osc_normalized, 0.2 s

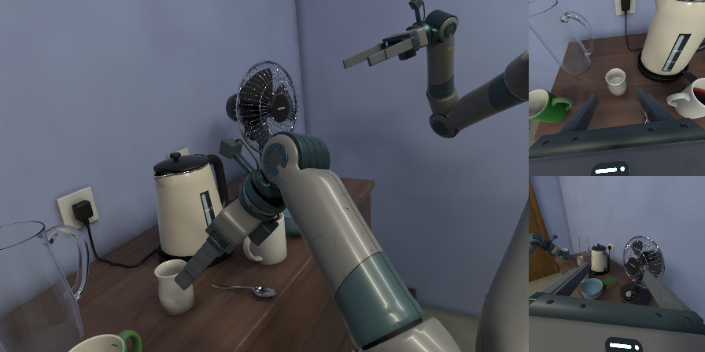R 518 -178 369, 67 70 -26, 71 -70 -6, 128. L 595 455 104, 70 6 -71, 9 -100 0, 90. Camera 194 857 428, 51 -80 -32, -85 -51 -11

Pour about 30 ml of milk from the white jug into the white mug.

[0.000, 0.000, 0.000, 0.000, 0.000, 0.000, -1.00, 0.012, -0.001, -0.012, 0.000, 0.000, 0.000, -0.41]
